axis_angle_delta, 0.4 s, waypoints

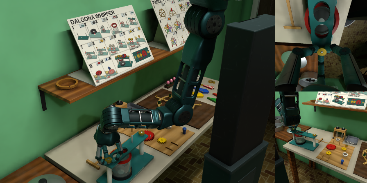R 240 308 940, 0 0 -100, -96 26 0, 21, tips 0 -17 152, 18 10 152, -17 10 152. Base. Camera -525 797 1698, 68 -57 -45, -64 -77 0

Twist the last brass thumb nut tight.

position: -0.1 -0.1 0.1; rotation: 0.01 -0.01 -1.00 12.2; gripper: 0.7; thumb: 0.0 0.9 -0.4; index: -1.1 -0.7 -0.5; middle: 1.0 -0.7 -0.5
base: 0.0 0.0 0.0
